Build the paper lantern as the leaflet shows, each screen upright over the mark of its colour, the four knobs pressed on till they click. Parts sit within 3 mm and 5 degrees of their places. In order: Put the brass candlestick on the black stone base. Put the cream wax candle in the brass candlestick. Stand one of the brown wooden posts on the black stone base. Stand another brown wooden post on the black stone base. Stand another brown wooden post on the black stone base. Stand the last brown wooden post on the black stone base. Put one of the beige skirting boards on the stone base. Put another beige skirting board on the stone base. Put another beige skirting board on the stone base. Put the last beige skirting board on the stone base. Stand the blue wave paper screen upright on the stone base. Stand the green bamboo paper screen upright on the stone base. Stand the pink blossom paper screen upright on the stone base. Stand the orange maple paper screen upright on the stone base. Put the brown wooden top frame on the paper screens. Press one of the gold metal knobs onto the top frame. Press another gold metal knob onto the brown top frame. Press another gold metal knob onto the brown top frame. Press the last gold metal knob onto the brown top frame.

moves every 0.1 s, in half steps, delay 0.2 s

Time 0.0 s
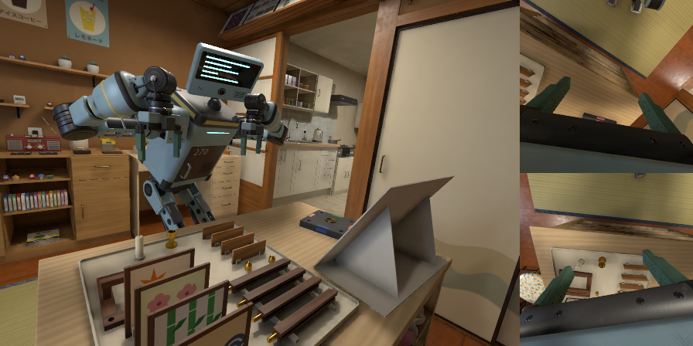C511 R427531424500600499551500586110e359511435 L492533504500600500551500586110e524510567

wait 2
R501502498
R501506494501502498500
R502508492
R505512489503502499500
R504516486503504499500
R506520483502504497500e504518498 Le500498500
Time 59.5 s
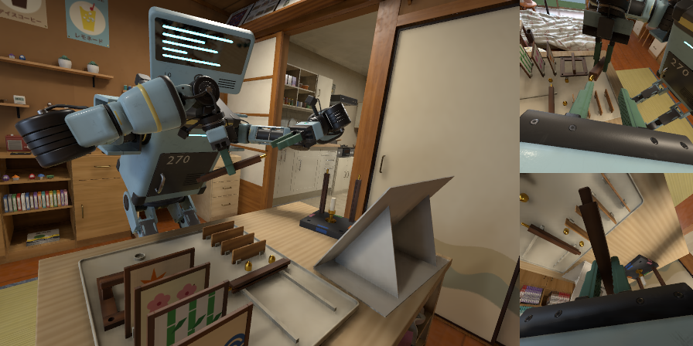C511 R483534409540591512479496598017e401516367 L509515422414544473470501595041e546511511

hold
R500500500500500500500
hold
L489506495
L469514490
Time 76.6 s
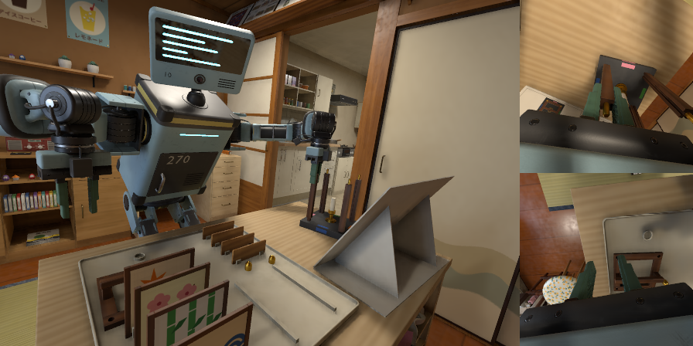C511 R409555364500600500567500574036e335511380 L554549460499600500561500579018e551506536

L500512500
L500512500
L500510500
L500506500
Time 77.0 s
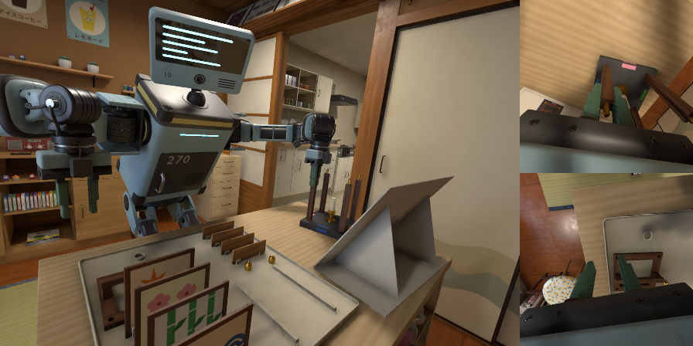C511 R409555364500600500567500574036e335511380 L554551460499600500561500579018e551507536

L500506500
hold
hold
L500500500
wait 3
L500500500500500500517
hold
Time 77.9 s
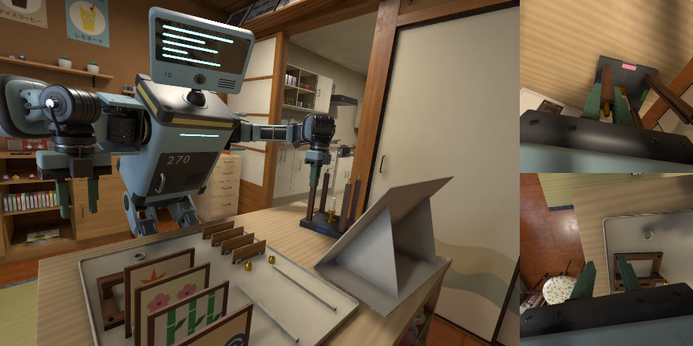C511 R409555364500600500567500574036e335511380 L554552460500600500561500579018e551507537

hold
hold
hold
hold
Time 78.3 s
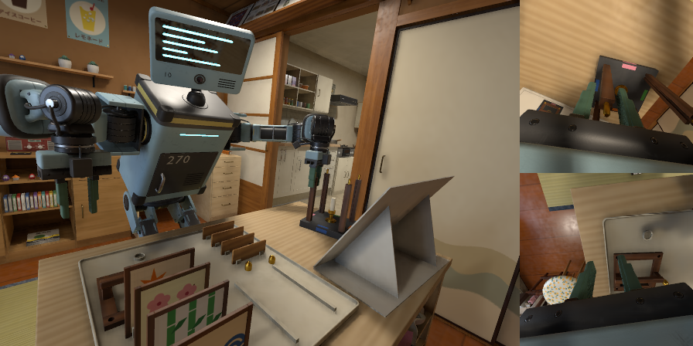C511 R409555364500600500567500574036e335511380 L553552460500600500561500579035e551507537

L500476500
L500448500
L498414496
L491400488500494500500e490440478
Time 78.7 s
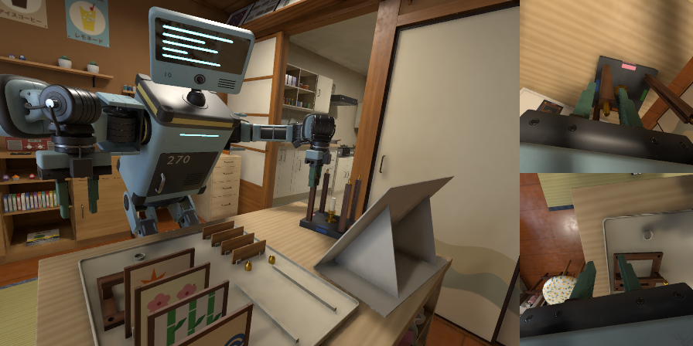C511 R409555364500600500567500574036e335511380 L554550460500600500561500579035e551507536

L468432460500476500500e486438461
L443482432500460500494e485464437
L432526416500452500500
L431550413500450500500
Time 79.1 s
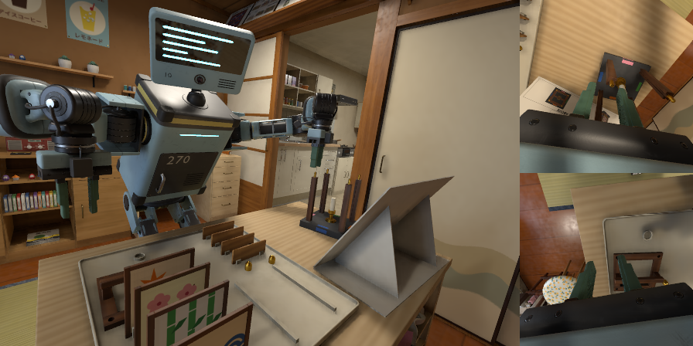C511 R409554365500600500567500574036e335511380 L551532456500600500554500584035e549496531

L431558413500450500500
L430556415500450500500
L430556415500450500500e467516416
L429558412498450499500e459518417
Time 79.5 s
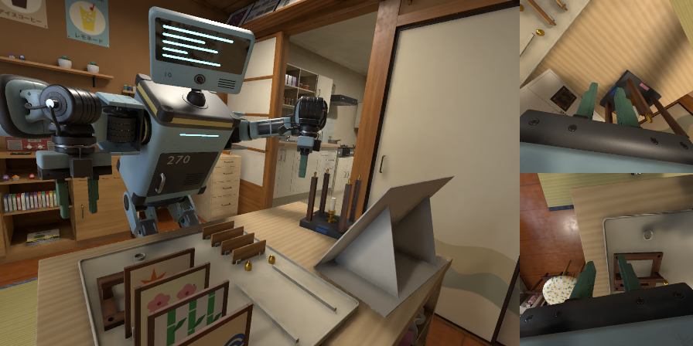C511 R409555364500600500567500574036e335511380 L536541438500600500521500598029e545497514

L431556413498450499500e452520417
L430556415498450499500e445522417
L431556413498450499500
L432560416498452499500
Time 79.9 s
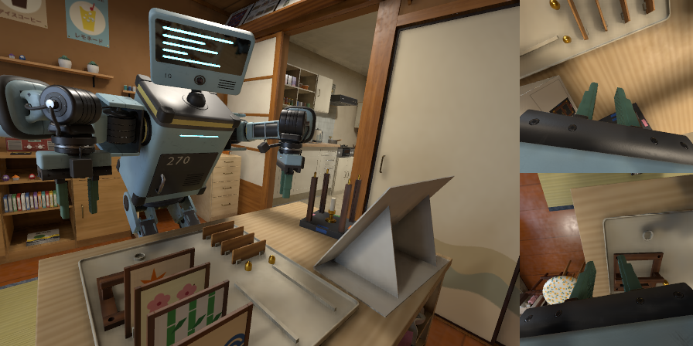C511 R409555364500600500567500574036e335512380 L520553419500600501483499599029e536502495

L433556414498452499500
L436554421498454499500
L453548443498466499500
L475540468498482499500
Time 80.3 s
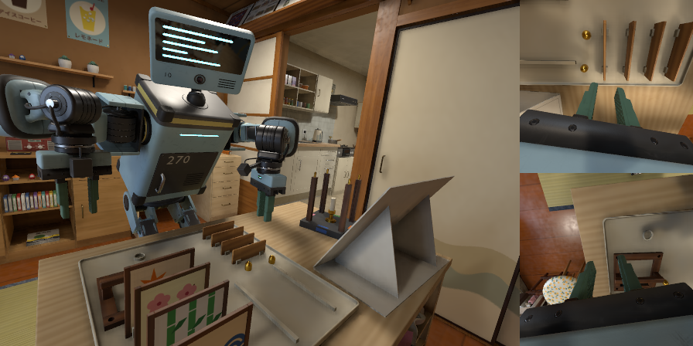C511 R409555364500600500567500574036e335511380 L505565401500600501449499586029e520508476

L494524487498492499500
L500508496
hold
L500500500
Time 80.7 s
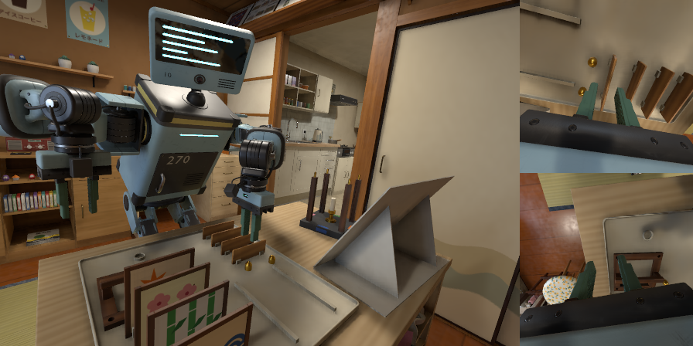C511 R409555364500600500567500574036e335511380 L498574392500600500434500575029e509514469

L499504502
L495520504
L493536507e503512499
L494542506
L496538502
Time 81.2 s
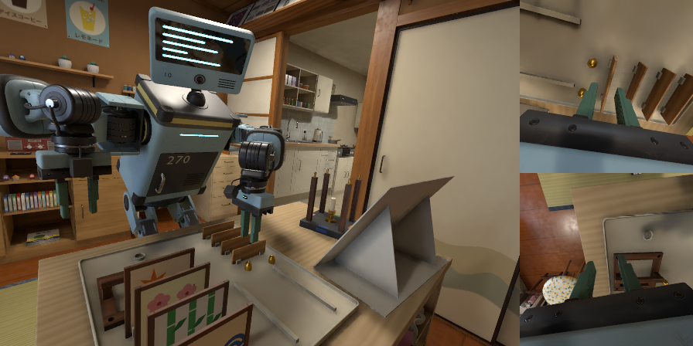C511 R409554364500600500567500574036e335511380 L498576392500600500435500576029e509515469

L499524502
hold
hold
L500500500500502500472
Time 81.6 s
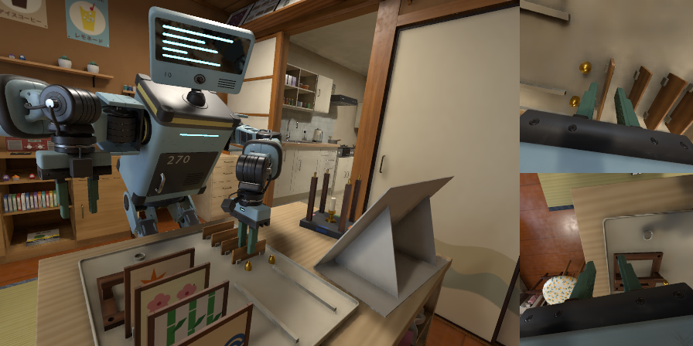C511 R409555364500600500567500574036e335511380 L497583393500600500434500576029e509518469

hold
hold
hold
hold
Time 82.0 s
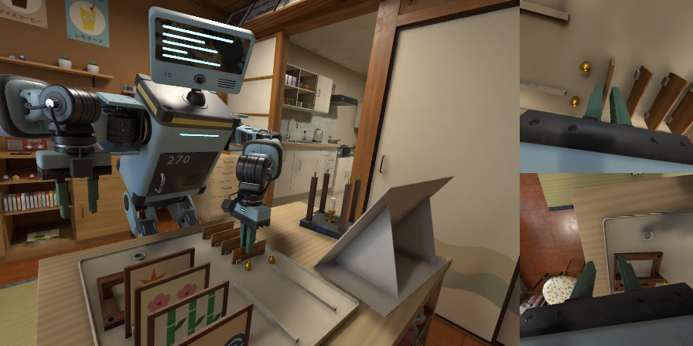C511 R409555364500600500567500574036e335511380 L497583393500600500435500576006e510518469

hold
L500472500
L503442502500504500500
L515416514500522500500
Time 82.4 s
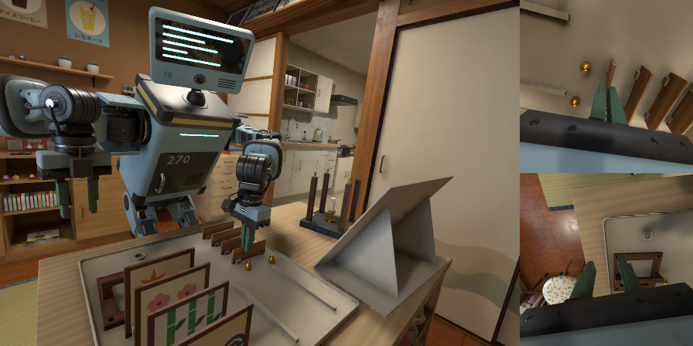C511 R409555364500600500567500574036e335511380 L497583393500600500435500576004e510518469

L532408529502544501500e542444528
L547418543502566501500
L556436550502582501500
L561448554502586501500
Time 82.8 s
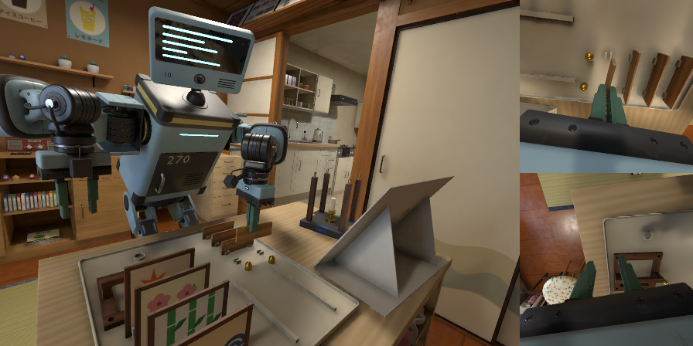C511 R409555364500600500567500574036e335511380 L500567396501600500449501586004e515509473

L563448555502586501500e554476554
L560448555500588500500e550474556
L558448554502588501500e543476557
L561448554502588501500e537476551
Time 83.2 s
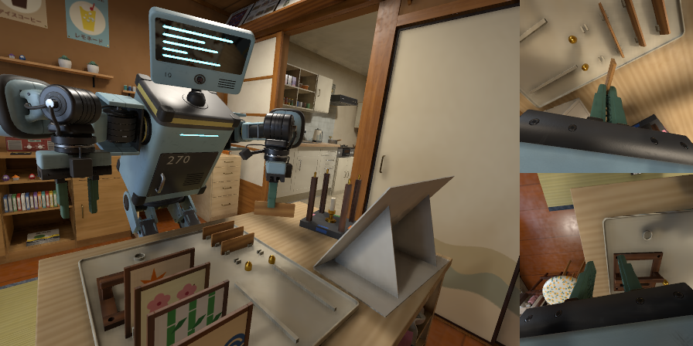C511 R409555364500600500567500574036e335512380 L513555408500600500509500600004e528503484

L561452554502588501500e533478553
L559452553500586500500
L561456554500588500500
L561458554500588500500
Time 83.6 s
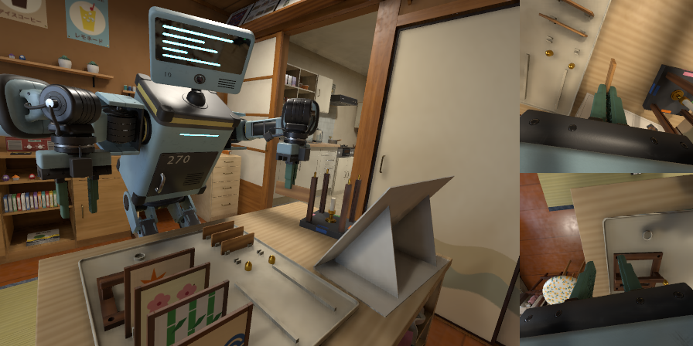C511 R409555364500600500567500574036e335511380 L526543419500600500569501573004e537498496

L560462555501588498500
L558466554501588498500e520490545
L559470553500588500500e517486545
L561474554500588500500
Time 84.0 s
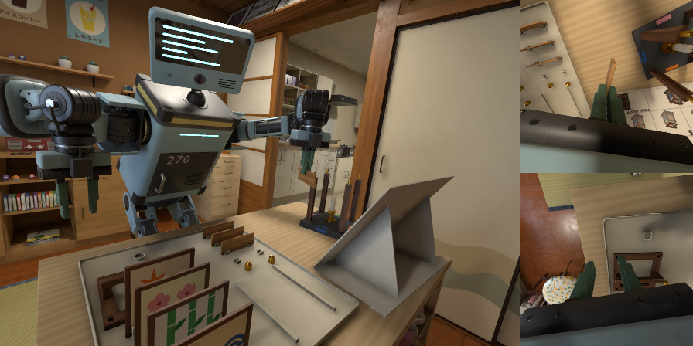C511 R409555364500600500567500574036e335511380 L539534431500600499599500516004e543496507

L560478555501588498500
L559480553501588498500e510482546
L559484553502588501500e507482546
L561484554500588500500e508492540
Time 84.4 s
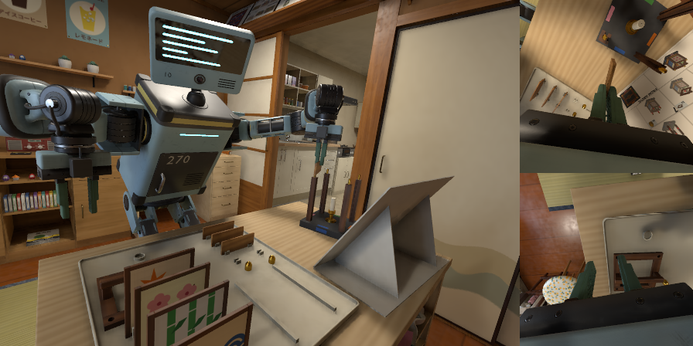C511 R409555364500600500567500574036e335511380 L552528443500600499588500452004e546495518

L561488554500588500500e509502536
L559488553500588500500e506502536
L559490553500586500500e504500535
L560490555500588500500e502486532
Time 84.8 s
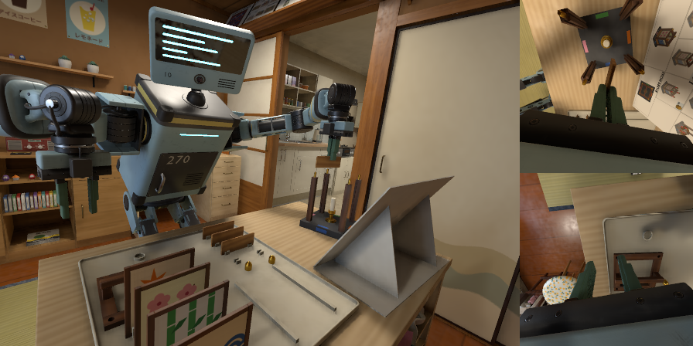C511 R409555364500600500567500574036e335511380 L566525455500600500539500408004e548493527

L560488555500588500500e500488531
L559494553498586499500e502498527
L555504548498580499500
L535524531501552498500
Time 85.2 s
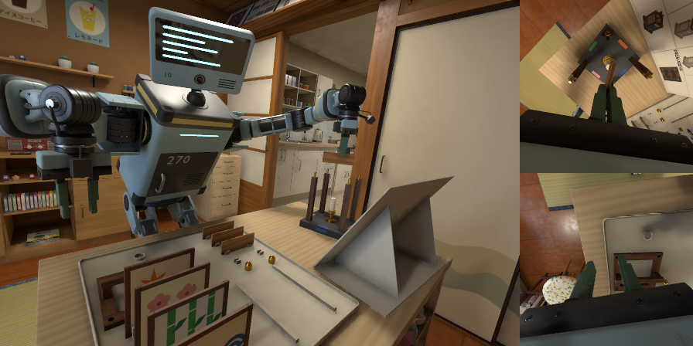C511 R409555364500600500567500574036e335511380 L579522466499600500476500403004e548491534

L515540514501524498500
L502530504
L500510500
hold
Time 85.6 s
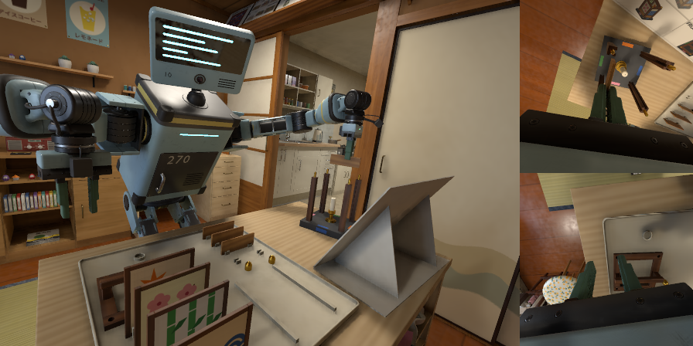C511 R409555364500600500567500574036e335511380 L587527473500600500440500420004e549494538

hold
hold
Le498488499
Le495480504
Le493470503
